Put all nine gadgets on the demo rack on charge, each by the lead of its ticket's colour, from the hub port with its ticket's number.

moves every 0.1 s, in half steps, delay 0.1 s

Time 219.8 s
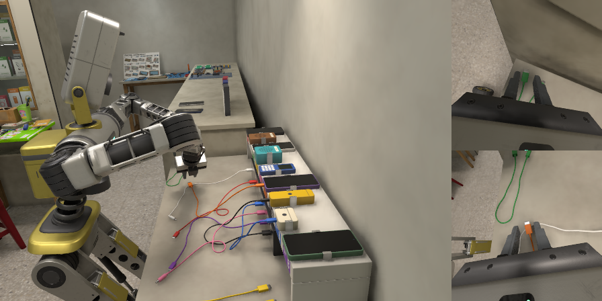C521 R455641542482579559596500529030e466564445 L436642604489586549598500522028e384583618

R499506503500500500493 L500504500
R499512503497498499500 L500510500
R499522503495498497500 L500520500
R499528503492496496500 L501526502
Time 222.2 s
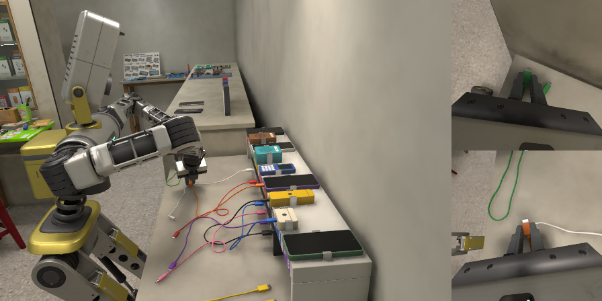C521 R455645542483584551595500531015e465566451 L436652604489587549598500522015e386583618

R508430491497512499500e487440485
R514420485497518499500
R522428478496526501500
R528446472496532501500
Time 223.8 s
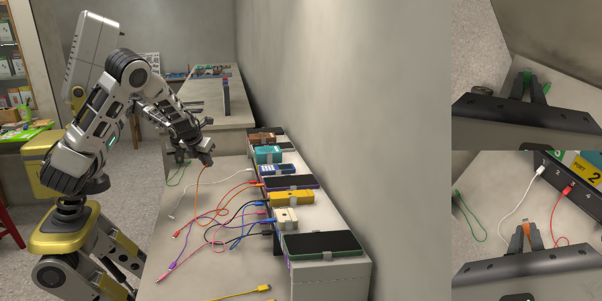C521 R480620519531587538577500437015e438524450 L436652604489587549598500522015e386583618

R541506478500538500500e493500517
R542508480500538500500e499504517
R544510481498538501500e508510516
R546514480498538501500e513516515
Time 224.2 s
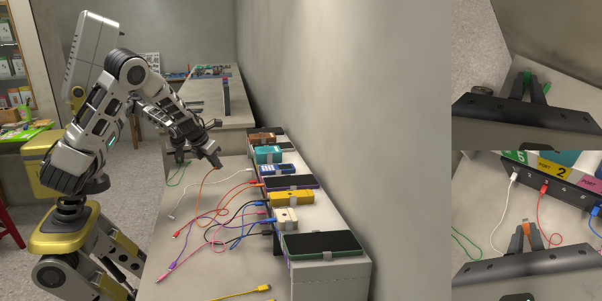C521 R487622515539587529560500420015e438525453 L436652604489587549598500522015e386583618

R549518482500538500500e521522512
R549522482500538500500e528528509
R551526483500538500500e534534508
R551530483500538500500e540542506
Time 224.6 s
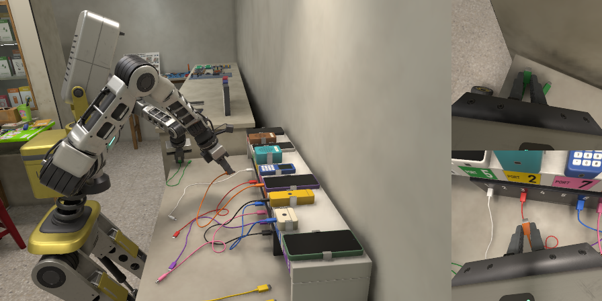C521 R498626511545587517535500406015e444531455 L436652604489587549598500521015e386583618

R552538485500536500500e544550504
R552544487500534500500e546558506
R545548489500528500500e542558505
R535546492500520500500e535554503
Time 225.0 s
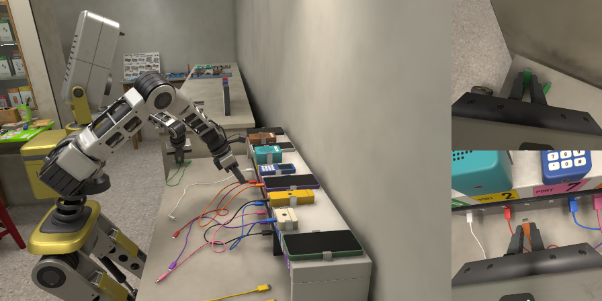C521 R508635508548588505511500401015e454543456 L436652604489587548598500521015e386583618

R522534497500512500500
R515520499500506500500e516526499
R506508500
hold
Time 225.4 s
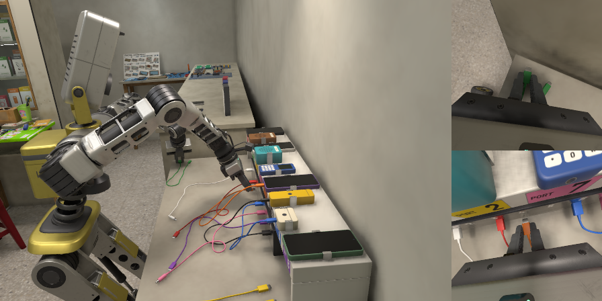C521 R512641508548588502505500400015e458549455 L436652604489587549598500522015e386582618

R500500500
hold
hold
R503498501506500500500
R505496503511500501500e509504476
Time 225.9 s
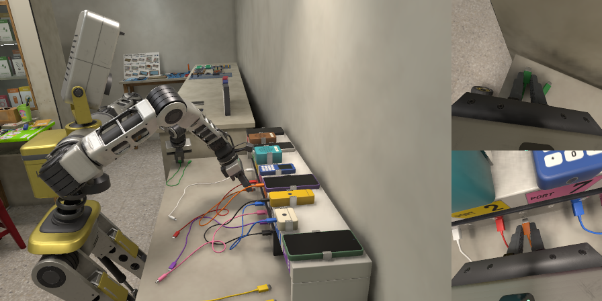C521 R512640508548588505505503400015e458549455 L436652604489587548598500521015e386582618

R507494502511500501500
R507498502506500500500e512510479
R505498503
hold
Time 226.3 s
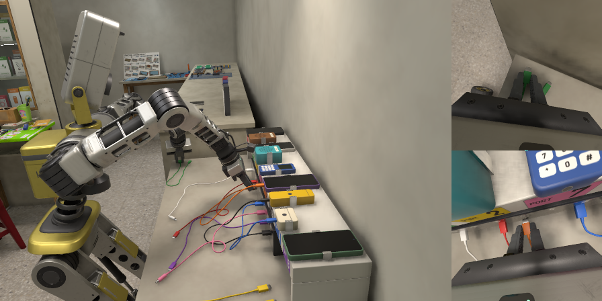C521 R514640508548587508505507400015e460551451 L436652604489587549598500522015e386582618

hold
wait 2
R501500502503500501500e506508492
R503500501
Re509512489
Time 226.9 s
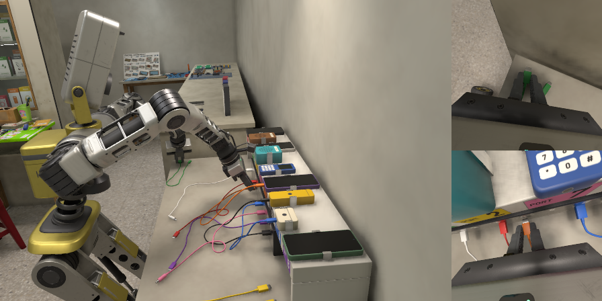C521 R514640508547588509505508400015e461552449 L436652604489587549598500521015e386583618

R504500499
R504500501e508514491
R506500500
Re509514491
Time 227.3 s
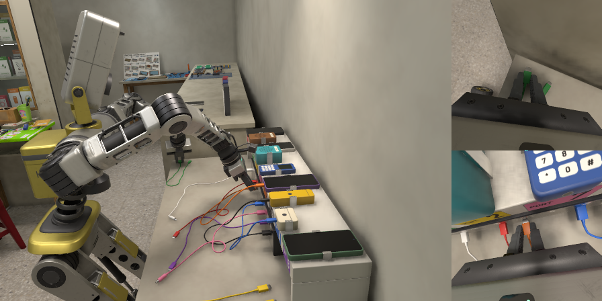C521 R514640508547588509505508400015e462554447 L436652604489587549598500521015e386583618

R506500500
R508500499e508514491
Re508516491
R508500499
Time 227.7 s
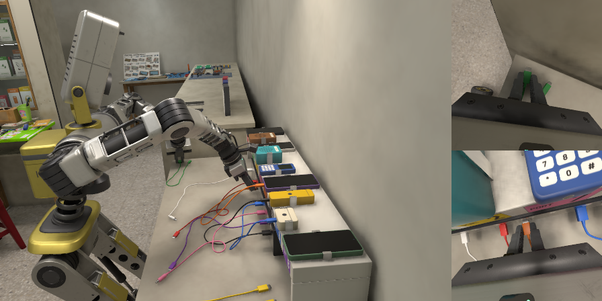C521 R515640508547588509505508400015e464557445 L436652604489587549598500521015e386583618

R511500501e505512496
hold
R511500501
R513500502
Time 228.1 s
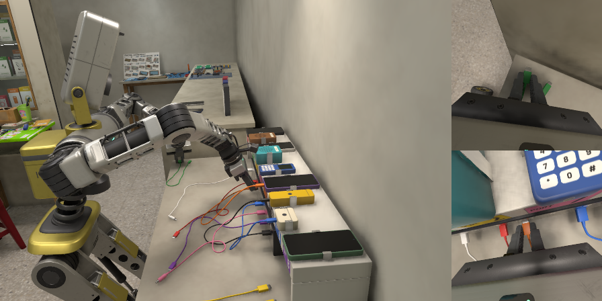C521 R515640508546588509505508400015e464558444 L436652604489587549598500521015e386583618

hold
R515500501
hold
R517498501
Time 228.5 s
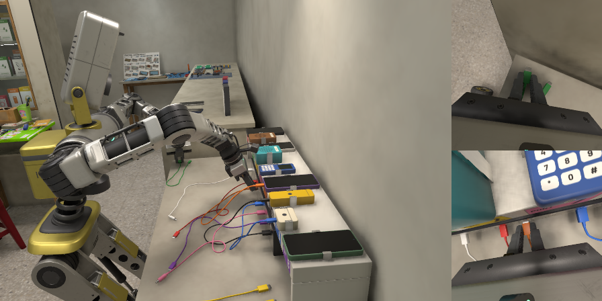C521 R516640508546588509505507400015e465559445 L436652604489587549598500521015e386583618

R519498500
hold
R515498499
R513498500
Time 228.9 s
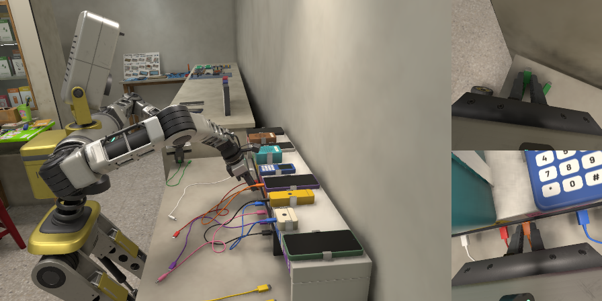C521 R517640508546588509505508400015e465559445 L436652604489587549598500522015e386583618

R511498501
R508498499
R504498499
R500498500
hold
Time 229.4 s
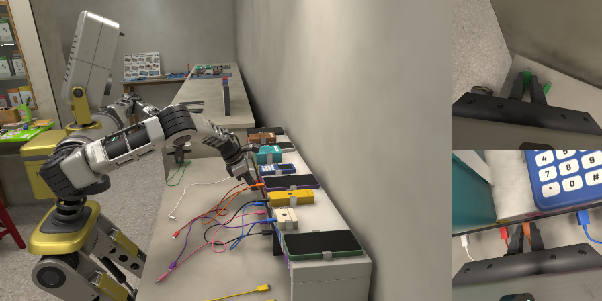C521 R517640508547588509505508400015e465559444 L436652604489587549598500522015e386583618

hold
R500498500499500498515
hold
hold
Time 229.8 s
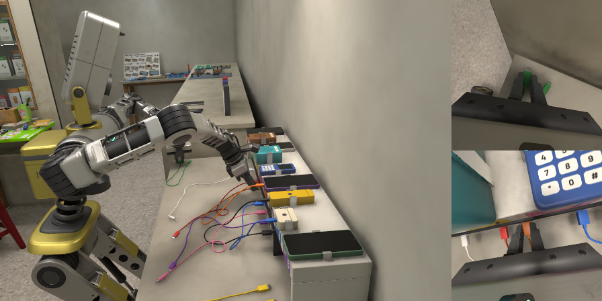C521 R517640508548587509505508400030e465558445 L436652604489587549598500521015e386583618

R498502501
hold
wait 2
R496492499
R491478499498502501500
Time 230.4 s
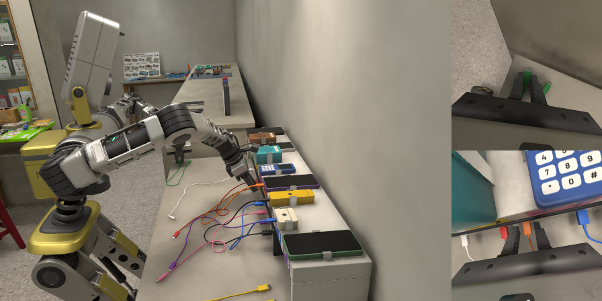C521 R516639508548587509505507400030e464558445 L436652604489587549598500521015e386583618

R482458497496502501500
R471442495494500502500
R457430485494500500500
R445428474493500498500e470434474
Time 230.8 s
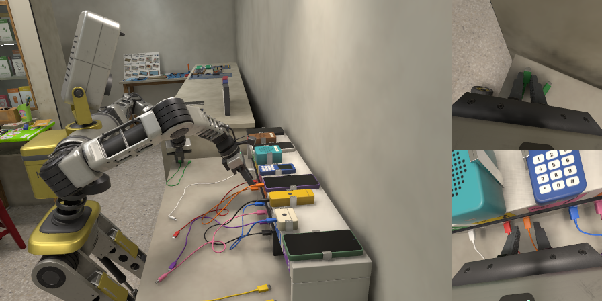C521 R510628507547588505504504400030e461550442 L436652604489587548598500522015e386583618

R441430463
R445438449496500499500
R451448436495500497500
R457456428e465456434
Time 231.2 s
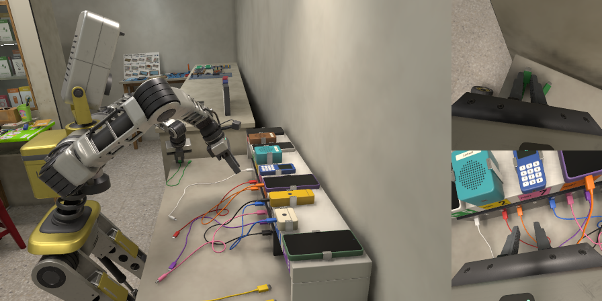C521 R499616499549587503505501400030e454538431 L436652604489587549598500522015e386583618

R468466418499500496500
R480476408501498496500
R489484405499498496500
R494484405499496496500e462500405
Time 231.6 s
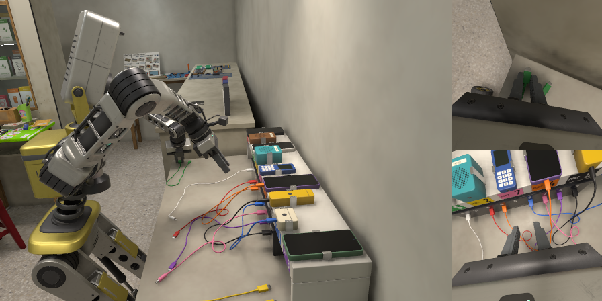C521 R493609478552585503506500400030e447533413 L436652604489587549598500522015e386583618

R497486404499496498500
R499488401499496498500e463538388
R501494403499494498500e466564385
R503500402499494498500e461578391
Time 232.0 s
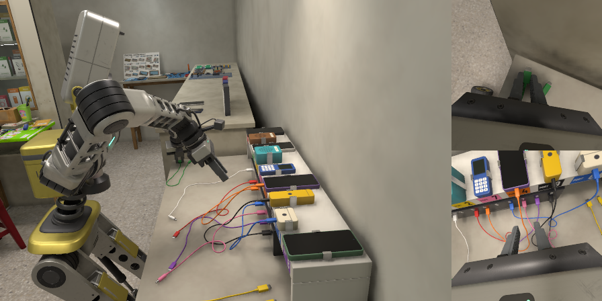C521 R492606460553584505509500400030e438541389 L436652604489587549598500522015e386583618

R506504403500496500500e456584401
R506508403500496500500
R506514405500496500500e444582428
R508518404498496501500
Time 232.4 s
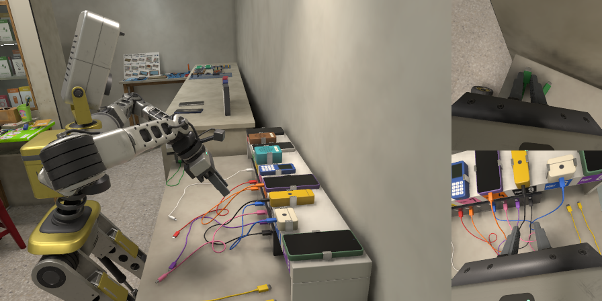C521 R493607440554584508514501401030e427559371 L436652604489587548598500521015e386583618

R513524405498496501500
R516528408500496500500
R517536412500494500500
R519544418
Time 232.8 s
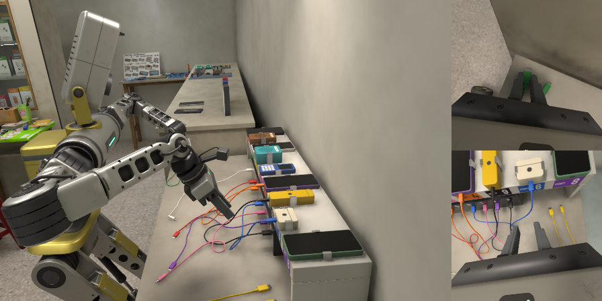C521 R496614417553584510518501402030e415574362 L436652604489587548598500521015e386583618

R526556432497496499500
R533566449497496499500
R540576468500496500500
R544580481
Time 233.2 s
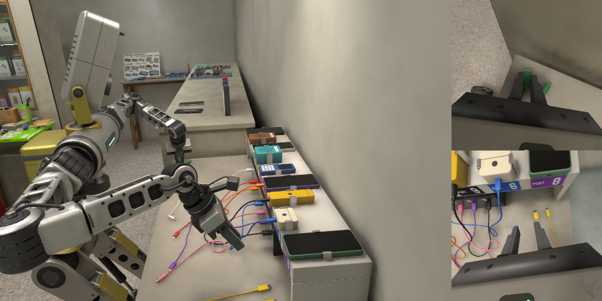C521 R501625406553584511520500402030e413578361 L436652604489587548598500522015e386583618

R545574489500498500500e537502511
R540562493 Le500498500
R528544497e528504509
R519526500 Le502492499
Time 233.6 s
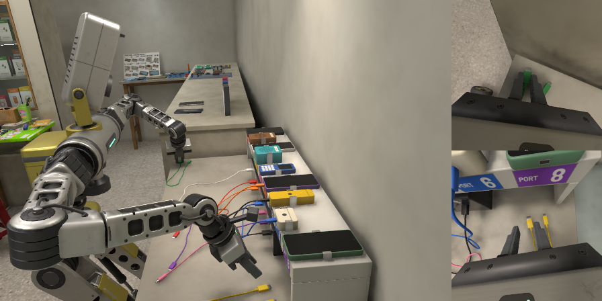C521 R510640404552584512522500402030e420578363 L436651604489587549598500521015e386583618

R508514499e507508502
hold
hold
hold
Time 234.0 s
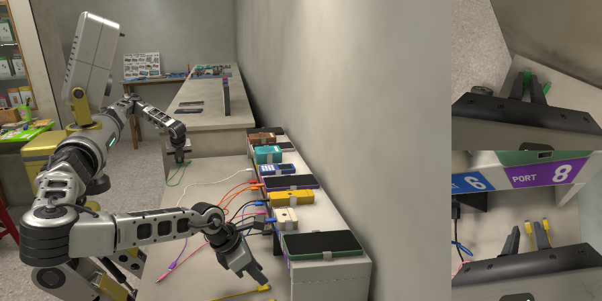C521 R512643404553584512522500402030e421579364 L436652604489587549598500522015e386584618

hold
hold
R500506500
R500512500
R501520502
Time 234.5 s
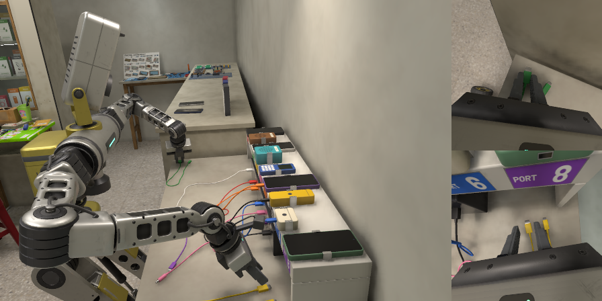C521 R512644404553584512522500402030e421579364 L436652604489587549598500522015e386584618

R503524501499498498500
R502530499
R502530499
R502522499
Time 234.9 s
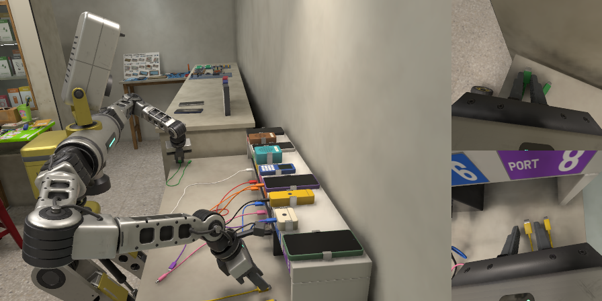C521 R512649404553584512522500403030e423580364 L436652604489587549598500521015e386584618

R502514499
R500508500
hold
R501500502
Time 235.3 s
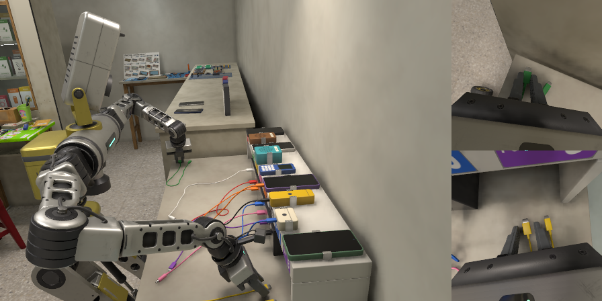C521 R512652404553584512522500403030e424580365 L436652604489587549598500521015e386584618

hold
R500500500500500500470
hold
hold
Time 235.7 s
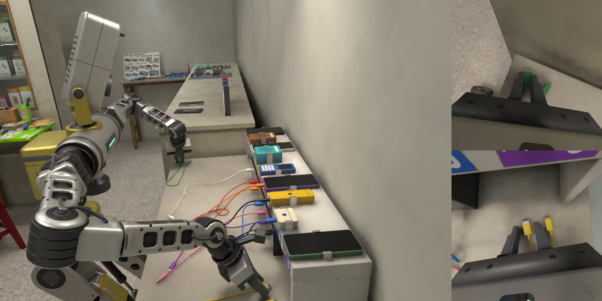C521 R512652404553584512522500403017e424580365 L436652604489587549598500521015e386584618

hold
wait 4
R500498500
R497494499
R494490496
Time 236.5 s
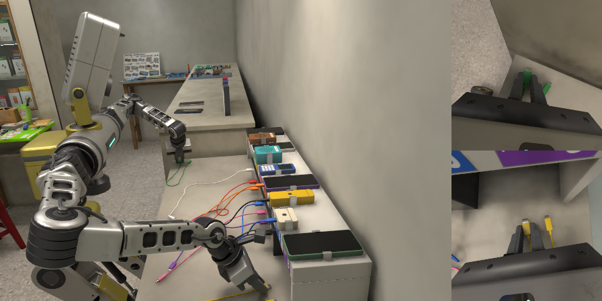C521 R512651404553584512522500403015e423580364 L436652604489587549598500521015e386584618

R490484495
R487478494
R485472492
R483466493
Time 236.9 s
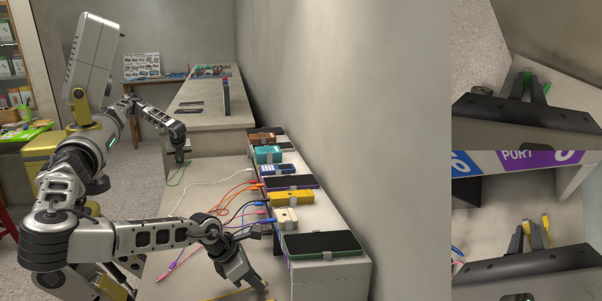C521 R509646402553584512522500403015e419581363 L436652604489587549598500522015e386584618

R478460492
R477452493502500499500
R476448491
R473442490
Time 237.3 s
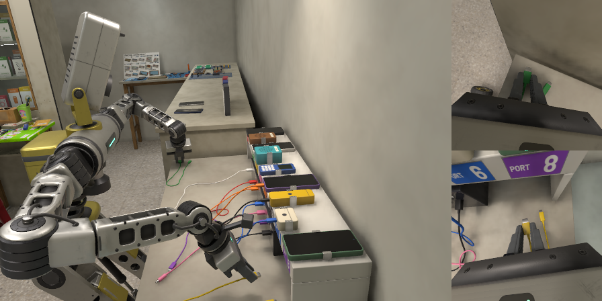C521 R505637401554584513522500403015e412582361 L436652604489587549598500522015e386584618

R468438492500498500500
R466432492501496497500
R466428494501494496500
R465426495501494496500
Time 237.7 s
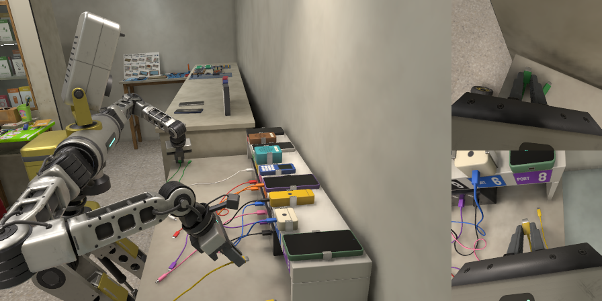C521 R498622399555582514525500403015e403585359 L436652604489587549598500522015e386584618

R463426496501494497500
R465422495501492497500
R467420496501492496500
R472422497501492496500
